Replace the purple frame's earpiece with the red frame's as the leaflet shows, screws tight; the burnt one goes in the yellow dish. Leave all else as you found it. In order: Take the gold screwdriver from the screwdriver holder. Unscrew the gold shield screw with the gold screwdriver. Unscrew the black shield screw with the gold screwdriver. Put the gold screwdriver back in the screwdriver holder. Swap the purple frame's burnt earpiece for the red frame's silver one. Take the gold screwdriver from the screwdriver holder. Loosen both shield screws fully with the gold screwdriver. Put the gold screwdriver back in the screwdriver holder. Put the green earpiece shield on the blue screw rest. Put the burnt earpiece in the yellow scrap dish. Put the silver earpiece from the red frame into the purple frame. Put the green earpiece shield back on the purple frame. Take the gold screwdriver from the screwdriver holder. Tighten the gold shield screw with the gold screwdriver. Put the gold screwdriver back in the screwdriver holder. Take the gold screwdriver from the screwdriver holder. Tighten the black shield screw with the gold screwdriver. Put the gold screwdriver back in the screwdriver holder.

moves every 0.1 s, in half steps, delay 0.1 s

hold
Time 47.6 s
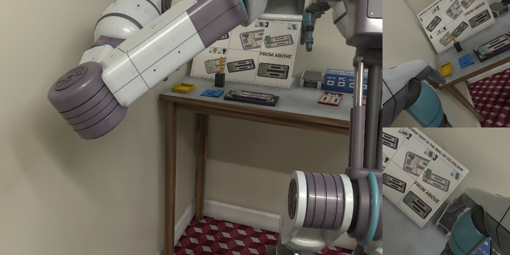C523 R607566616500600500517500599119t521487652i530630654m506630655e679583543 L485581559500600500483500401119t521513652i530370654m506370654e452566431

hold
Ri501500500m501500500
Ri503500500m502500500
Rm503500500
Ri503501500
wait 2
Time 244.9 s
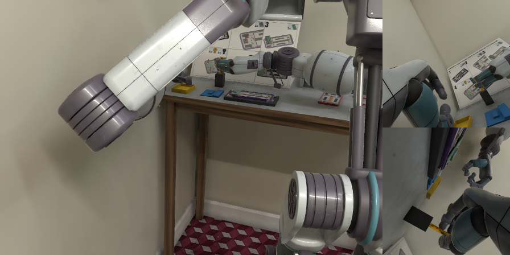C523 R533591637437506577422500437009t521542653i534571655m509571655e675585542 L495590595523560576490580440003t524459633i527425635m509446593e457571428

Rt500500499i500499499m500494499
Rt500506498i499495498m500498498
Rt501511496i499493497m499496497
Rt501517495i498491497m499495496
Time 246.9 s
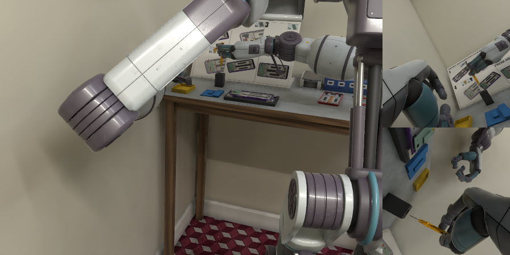C523 R533577637437506578422500437004t521544653i533568655m509569654e681576549 L495590595523560576490580440003t524459633i527425635m509446593e457571428

Re502494504
Re513474516
Re519458525
Re518454527
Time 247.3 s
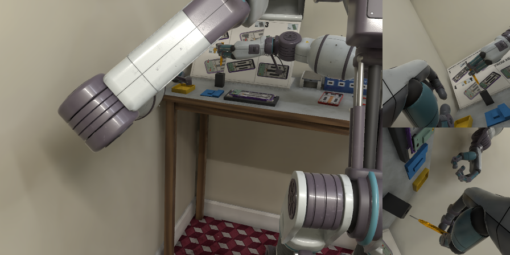C523 R533577637437505578422500437004t521544653i533568655m509569654e682573550 L495590595523560576490580440003t524459633i527425635m509446593e457571428

Re514458525
Re511462522
Re509464519
Re507466517
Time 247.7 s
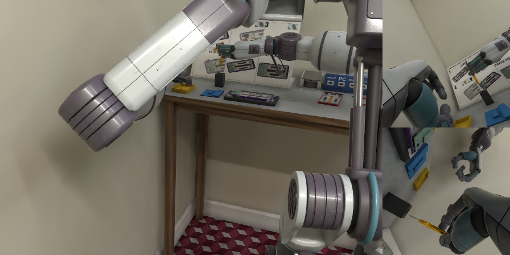C523 R533577637437505578422500437004t521544653i533568655m509569654e685565555 L495590595523560576490580440003t524459633i527425635m509446593e457571428

Re506470516
Re505474513
Re504474512
Re502474514
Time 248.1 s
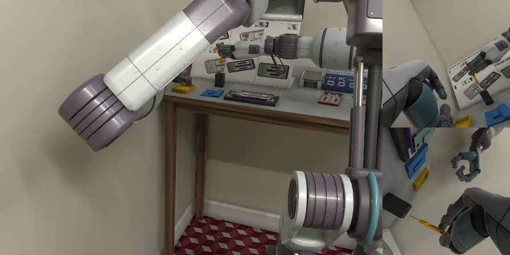C523 R533577637437505578422500437004t521544653i533568655m509569654e686558558 L495590595523560576490580440003t524459633i527425635m509446593e457571428

Re502474514
Re502476511
Re502474511
Re501476513
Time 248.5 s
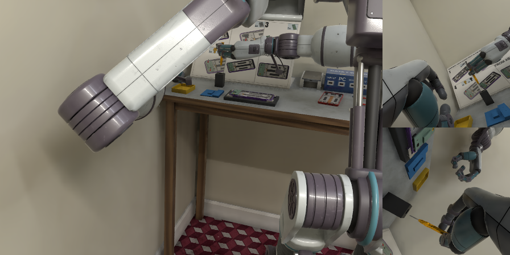C523 R533577637437505578422500437004t521544653i533568655m509569654e687553561 L495590595523560576490580440003t524459633i527425635m509446593e457571428

Re501476513
Rt503514496e499476512
Re499472512
Re499472512
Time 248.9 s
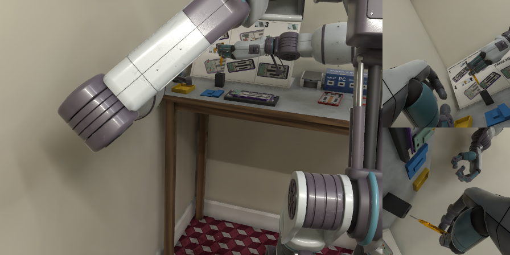C523 R533577637437505578422500437004t521544653i533568655m509569654e687547564 L495590595523560576490580440003t524459633i527425635m509446593e457571428

Re499472512
Re498470513
Re496468512
Re495464514
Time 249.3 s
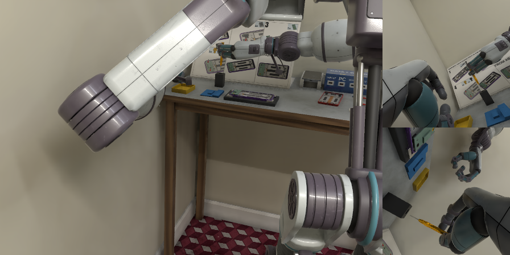C523 R533577637437505578422500437004t521544653i533568655m509569654e687542566 L495590595523560576490580440003t524459633i527425635m509446593e457571428

Re494460515
Re493456517
Re489450519
Re486448520
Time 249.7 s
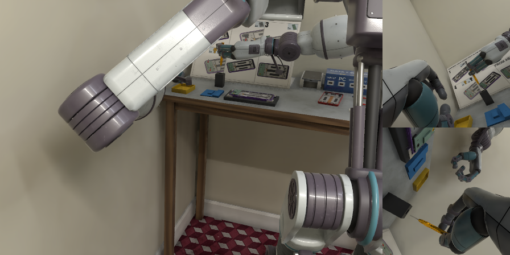C523 R533577637437505578422500437004t521544653i533568655m509569654e686534569 L495590595523560576490580440003t524459633i527425635m509446593e457571428

hold
R500500500498500499500
hold
hold
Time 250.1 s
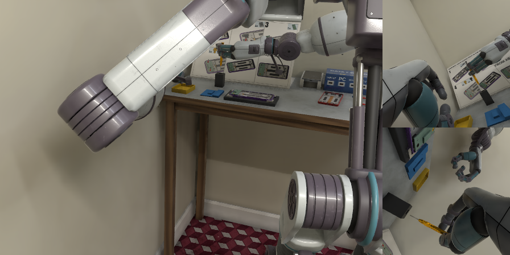C523 R533577637437506578422500437004t521544653i533568655m509569654e685527571 L495590595523560576490580440003t524459633i527425635m509446593e457571428

hold
hold
Re505522493
Re510544485
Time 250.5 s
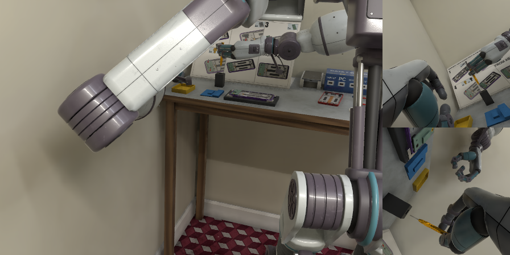C523 R533577637437506577422500437004t521544653i533568655m509569654e685527571 L495590595523560576490580440003t524459633i527425635m509446593e457571428

Re510550482
Re507544483
Re506542485
Re505538486
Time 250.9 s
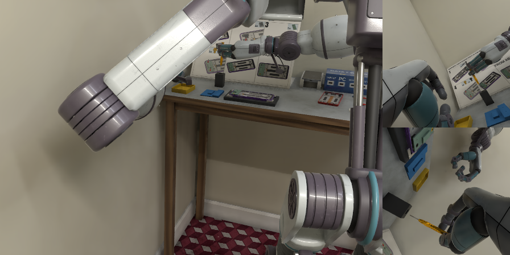C523 R533577637437506577422500437004t521544653i533568655m509569654e687536568 L495590595523560576490580440003t524459633i527425635m509446593e457571428

Re502536487
Re502532487
Re501530488
Re501528488
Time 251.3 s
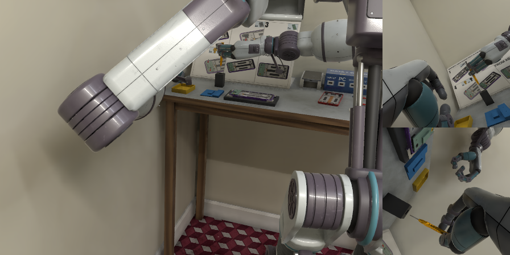C523 R533577637437506577422500437004t521544653i533568655m509569654e687544565 L495590595523560576490580440003t524459633i527425635m509446593e457571428

hold
Re498524489
Re499530487
hold
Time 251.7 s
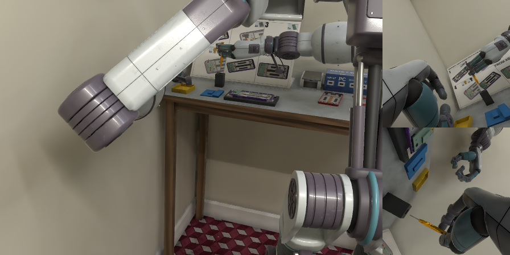C523 R533577637437506577422500437004t521544653i533568655m509569654e687548563 L495590595523560576490580440003t524459633i527425635m509446593e457571428

Re498524489
hold
Re496528488
Re496532485
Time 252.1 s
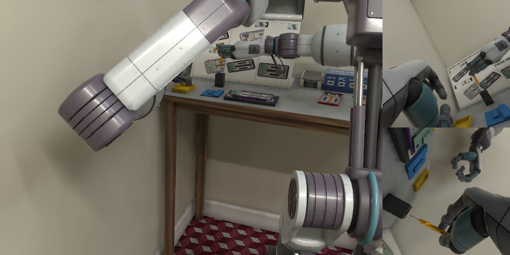C523 R533577637437506577422500437004t521544653i533568655m509569654e687553561 L495590595523560576490580440003t524459633i527425635m509446593e457571428

hold
Re495526487
hold
Re493534483
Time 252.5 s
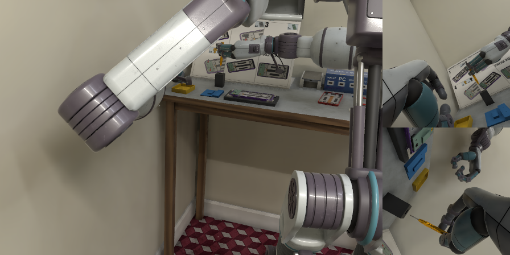C523 R533577637437506577422500437004t521544653i533568655m509569654e686559558 L495590595523560576490580440003t524459633i527425635m509446593e457571428

R500498500502500501500
Re495522489
Rt502514495m500495498
hold
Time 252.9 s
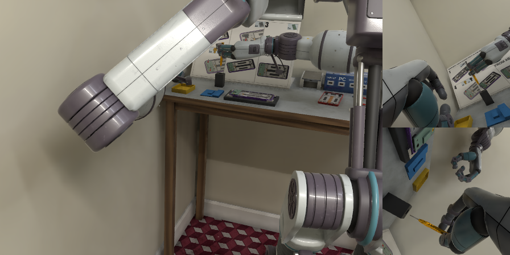C523 R533577637437506577422500437004t521544653i533568655m509569654e685564555 L495590595523560576490580440003t524459633i527425635m509446593e457571428

hold
R500496493500506500500
R500494486500514500500
R500494478500518500500
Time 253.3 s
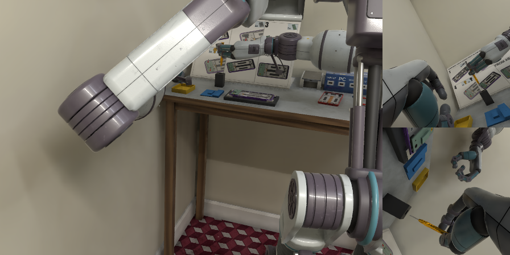C523 R533577636439506579421500439004t521544653i533568655m509569654e686564556 L495590596523560576490580440003t524459633i527425635m509446593e457571428

R501494474498518499500
R501494471497520500500
R501494471500522500500
R502500470500524500500
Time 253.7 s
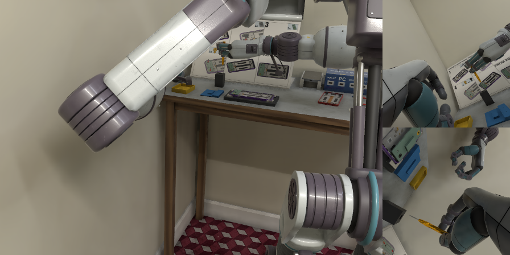C523 R534575630454506588411500454004t521544653i533568655m509569654e690552560 L495590595523560576490580440003t524459633i527425635m509446593e457571428

R503500471500524500500e494458523
R503502468498524499500
R503500471498524499500
R502502480498516499500
